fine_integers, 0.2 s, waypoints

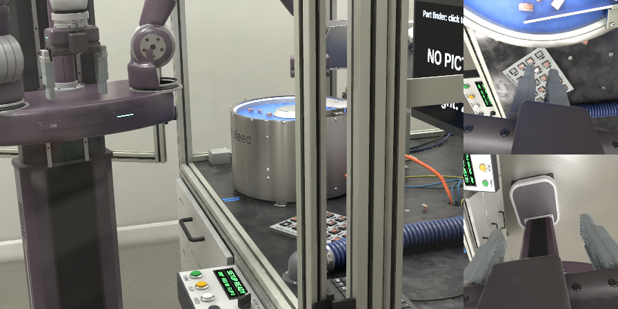R 337 -93 402, 0 0 -100, 0 -100 0, 94. L 217 536 271, 0 0 -100, 51 86 0, 16. Base. Camera 1789 -535 673, -85 46 -27, 48 88 -4
33681,-9267,40213,31403,3,-24,9400,21734,53600,27143,8371,30272,-34,1647,0,0,0

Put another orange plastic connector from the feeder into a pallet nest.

33681,-9264,40214,31414,2,-10,9400,20308,54015,27421,5965,30833,-52,1647,1,4,-5
